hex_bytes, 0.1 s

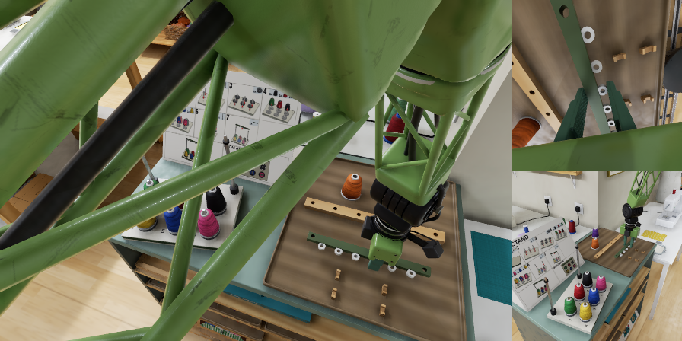R 225 639 315, 0 100 0, -37 0 -93, 33. Camera 683, -4 73 68, 100 6 0

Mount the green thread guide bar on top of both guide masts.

7AA7EC7397F88097E9C75
